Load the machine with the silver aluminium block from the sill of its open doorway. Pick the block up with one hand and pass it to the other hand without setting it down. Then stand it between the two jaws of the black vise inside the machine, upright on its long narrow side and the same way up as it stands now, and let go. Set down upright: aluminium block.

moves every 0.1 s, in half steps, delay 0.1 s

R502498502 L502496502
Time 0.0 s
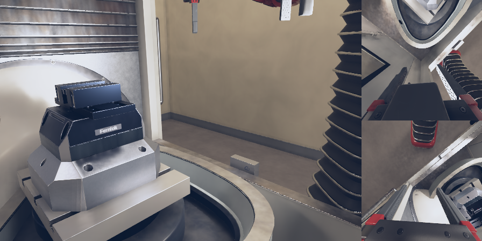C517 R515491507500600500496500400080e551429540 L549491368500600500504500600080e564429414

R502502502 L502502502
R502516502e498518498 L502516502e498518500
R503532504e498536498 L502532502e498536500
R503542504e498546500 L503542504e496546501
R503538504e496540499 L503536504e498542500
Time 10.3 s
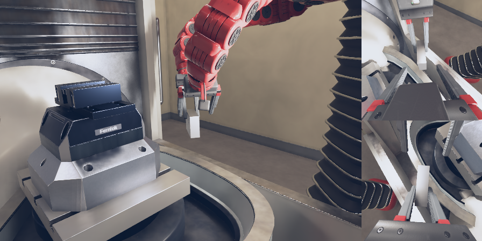C517 R508560454507591458401502489030e543480509 L510550433493573568599499511080e548468408

L501532538
L499546551500500498500
L500556559
L500556557
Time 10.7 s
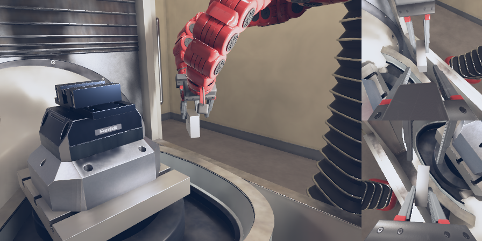C517 R508560454506591458401502489030e543481510 L509554438494573568599498511060e546470410

L499550551498500500500
L500540543
L502528532
L502516520
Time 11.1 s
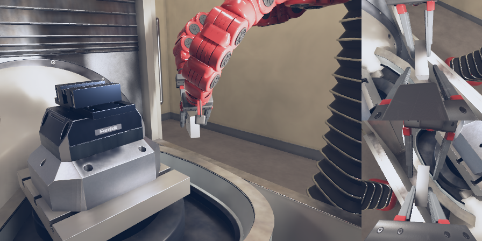C517 R508560453507591458401502489030e543481510 L509563446494573568599498511060e544476415

hold
hold
L502496502500500500460
L504496501500500500460
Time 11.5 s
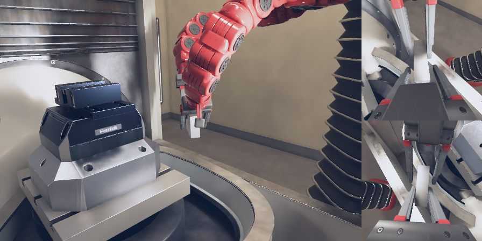C517 R508560453507591458401502489030e543481510 L509565448494573568599498511060e544478417

L504496501500500500460
hold
L502496502498500500460
L502498502498500500470
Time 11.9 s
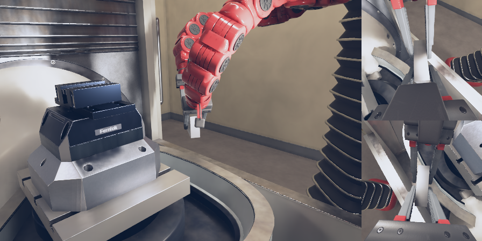C517 R508560454506591458401502489030e543481510 L509565448494573568599498511031e544478417

hold
L502498502500500500500
hold
hold
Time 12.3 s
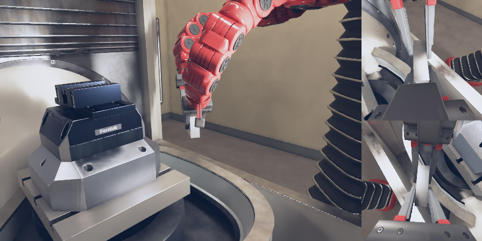C517 R508560454506590458401502489030e543481510 L509565448494573568599498511030e544478417

R505494503500498500530
hold
hold
hold
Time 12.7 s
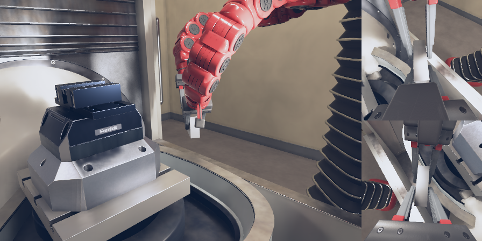C517 R508559453507590458401502489041e543481509 L509566448494573568599498511030e544478417

R509498504 L503492504
hold
R507496505
R504478513
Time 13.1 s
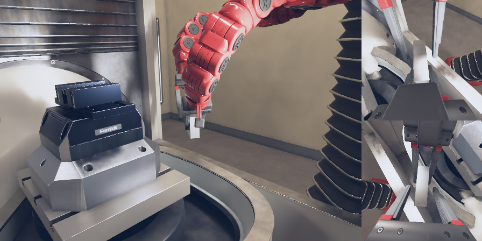C517 R508560453507591458401502489060e543481509 L509566448494574567599498511030e544478417

R504456522e491466528
R501426536e488442547
R500408547e487426553
R500420543500500500500
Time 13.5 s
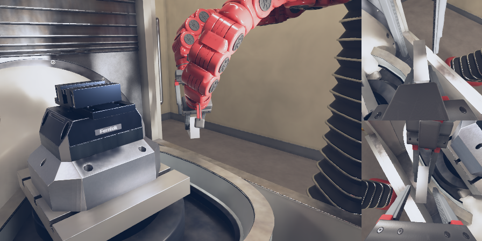C517 R508555455506591458401502489060e542477513 L509566448494574567599498511030e544478417

R503448530 Le499502486
hold
Le501500482
R504494501 L502492500
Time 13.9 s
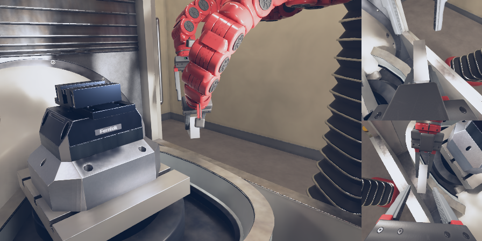C517 R507545460506591458401502489060e542468518 L509566448494574567599498511030e544477416

Le505504485
R503490506 L496490501500498502500
R502474514 L474480505500490502500
R502462520 L444464506502480500500
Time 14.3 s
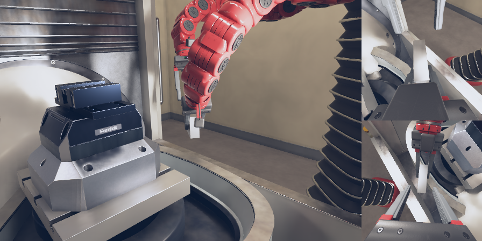C517 R507545460507591458401502489060e542468519 L508566448494574567599498511030e544477414

R501466518 L412448508502468500500
L392432507500460500500
R505490505 L379422506500456502500
L376414502500454502500
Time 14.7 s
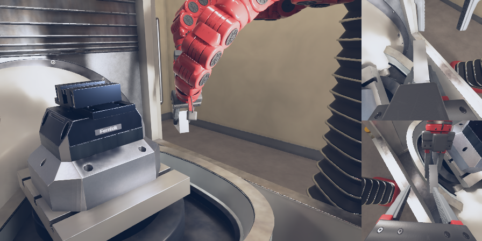C517 R507541463506591458401502489060e541465521 L497560449485574566597497525030e542474416

L378408498500454502500
L381404493500452502500
L384402486500450502500
L387402484502448502500
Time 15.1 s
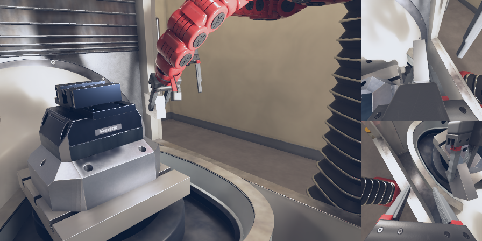C517 R507540463507591458401502489060e541465521 L475546448467574558586498551030e537465421

L394402478502448502500
L402404475500448502500
R504496501 L409406470501448504500
L416408464501448504500
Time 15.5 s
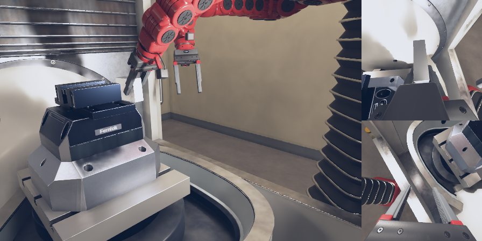C517 R507540463507591458401502489060e541465521 L460534445454574549571497570030e535460425

L424412461501450504500
L433416455501448504500
L442424451499448504500
L452430450499450504500
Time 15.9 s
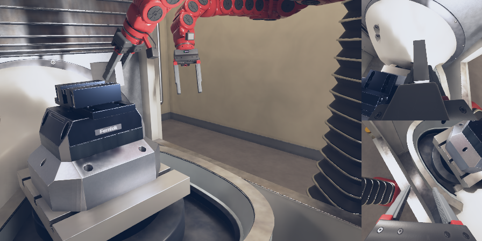C517 R507540463507591458401502489060e541465521 L447521439443574535549497587030e533456429

Re495506495 L465440451498454502500e497528517
L475450454498456502500e499534516
Re496508501 L481456453499456504500e496508513
Re496508499 L486462448501454504500e496490513
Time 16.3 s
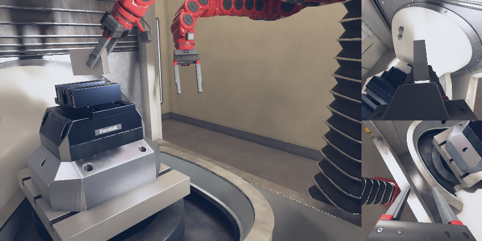C517 R507540463507591458401502489060e541465521 L439512431436575518525499597030e532456432

L490460443499452504500e495476515
L497462440499452504500e494492521
Re498504498 L505470438499450504500e493486519
L509476437499450504500
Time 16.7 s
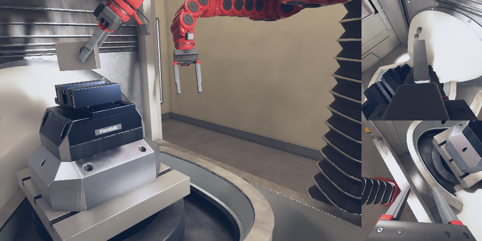C517 R507540463507591458401502489060e542465521 L436507421433574498496499600030e532456436

L517486436498450502500e493506519
L527492436498450502500
L535498437496450503500
L539502436496450503500
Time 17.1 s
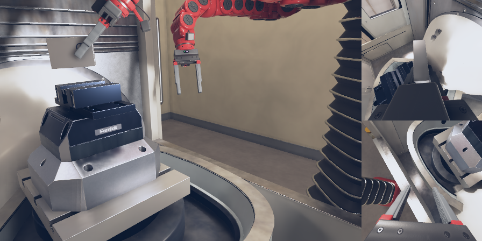C517 R507541463507591458401502489060e542465521 L438506411435574482472499596030e531458438

L548508439496450503500
L550512440498450502500
L554516448498454500500
L547516457498460500500
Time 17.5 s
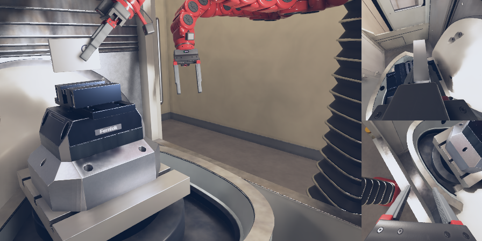C517 R507540463507591458401502489060e542465521 L445508400443573462444499583030e532465443

L537508471498472500500
L525502483
hold
hold
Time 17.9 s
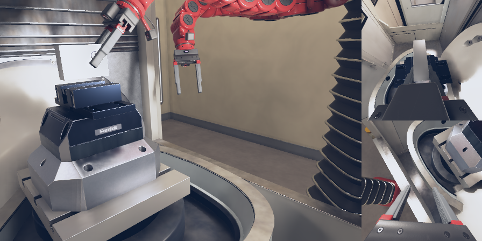C517 R507540463507591458401502489060e542465521 L449510395449573454433500574030e532466444

hold
L505492503498500502500
hold
hold
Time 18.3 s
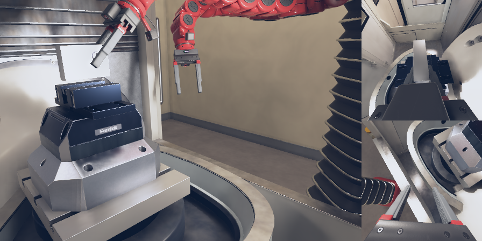C517 R507540463507591458401502489060e542465521 L450510395449572453432500573030e532467444

hold
hold
R502496502
R502496498 L506494501
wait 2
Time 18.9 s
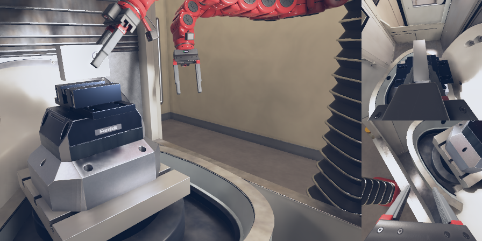C517 R507540462507591458401502489060e541465521 L450511395449572453432500573030e532467444

hold
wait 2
L505496503
L505500503
L505504503
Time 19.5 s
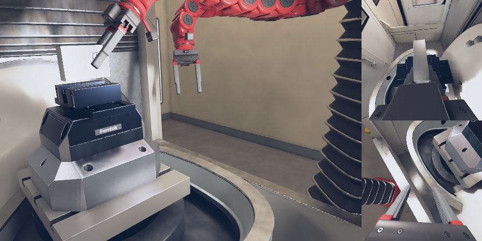C517 R507540462507591458401502489060e541465521 L450511394449572453432500573030e532468444

L505506503
L505508503
L505508503
L505508503
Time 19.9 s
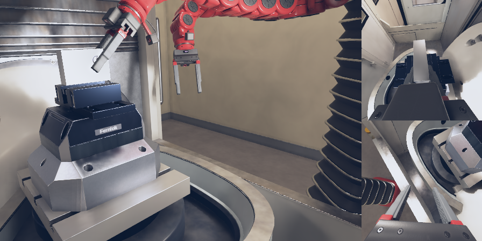C517 R507540462507591458401502489060e541465521 L450513395449572453432500573030e532469444

L505508503496500503500
L507508503
L507508503
L507506503
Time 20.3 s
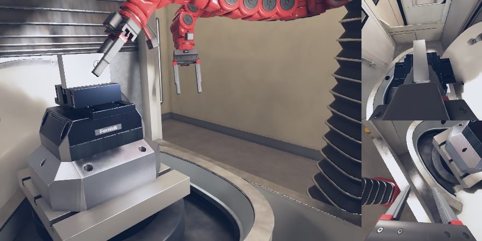C517 R507540462507591458401502489060e541465521 L450515395449571453432500573030e533471444

L505492503
hold
hold
hold
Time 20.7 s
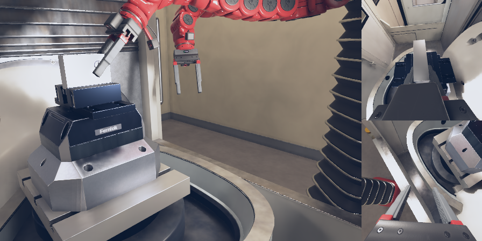C517 R507540462507591458401502489060e541465521 L450515395449572452432500573030e533471444

hold
R505496505
L505492503498500500530
L504496501500500500500
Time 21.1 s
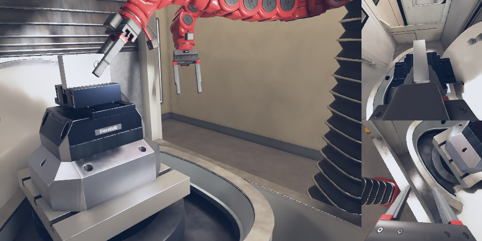C517 R507541462507591458401502489060e541465521 L450515395449571452432500573030e533472444

hold
hold
hold
hold
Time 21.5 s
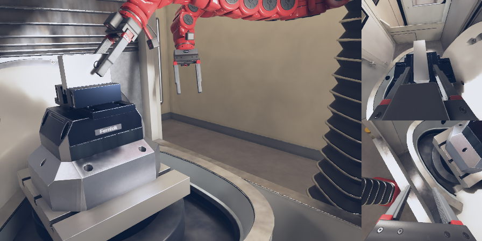C517 R507540462507591458401502489060e541465521 L450515395449572453432500573060e533471444

hold
L512486508
L522472518
L541458535502498498500
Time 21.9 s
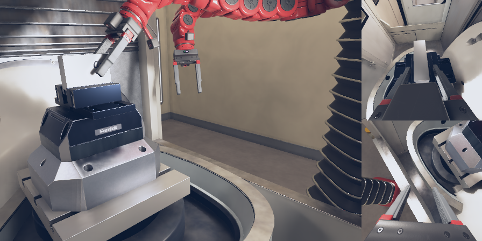C517 R507541462507591458401502489060e541465521 L451514395449571453432500574060e533471444

L556444551505498495500
L571446564510498488500
L578448571515500483500
L573458568515500481500
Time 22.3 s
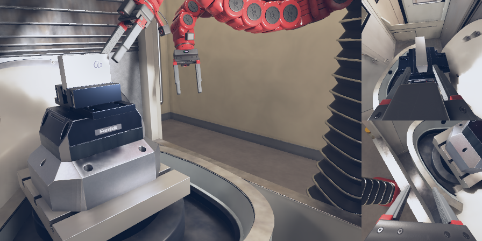C517 R507540462507591458401502489060e541465521 L459507403451574455432500573060e537476447

L564468560513500483500
L546480542510498486500
L527486526
hold
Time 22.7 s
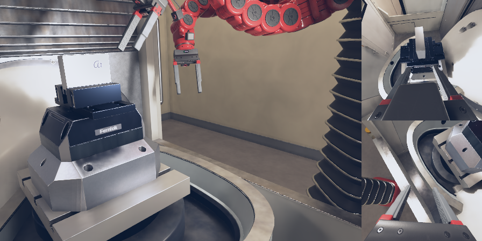C517 R507540462507591458401502489060e541466521 L469502412457581460432500573060e539473450

hold
hold
hold
hold
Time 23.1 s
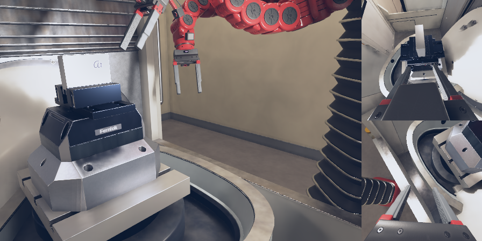C517 R507540462507591458401502489060e541465521 L469502412458582460432501573060e538472451

hold
L502498502
hold
hold
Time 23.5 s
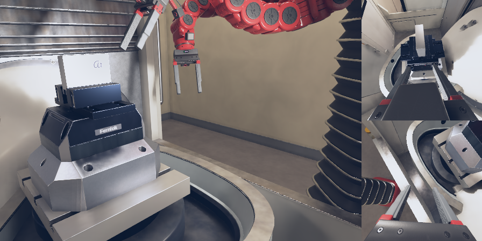C517 R507540462507591458401502489060e541465521 L469502412458582460432501573060e538472451

L502498502
hold
hold
hold
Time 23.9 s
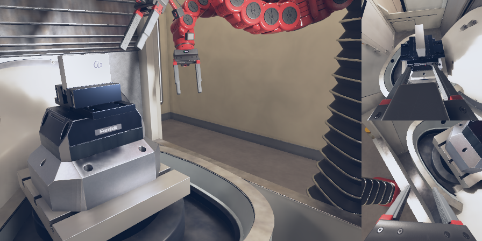C517 R507540462507591458401502489060e541465521 L469502412458582460432501573060e538472451

done
